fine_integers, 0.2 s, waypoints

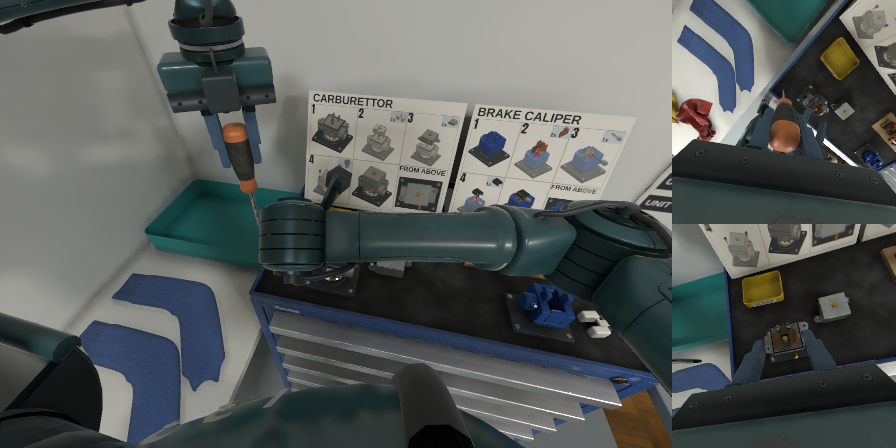R 408 110 117, 63 2 -77, 2 -100 -1, 54. L 407 232 273, 2 2 -100, 51 -86 -1, 29. Base. Head 15 44. Camera 109 21 474, 69 18 -70, 25 -97 0
40811,10994,11738,-29448,-316,-10511,5365,40683,23158,27341,-30194,-8213,-329,2923,0,0,0,2539,7704

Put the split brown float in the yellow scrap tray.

42084,11055,9687,-29428,-473,-10558,5365,40662,23169,27364,-30196,-8210,-333,2,10,41,4,2656,7619
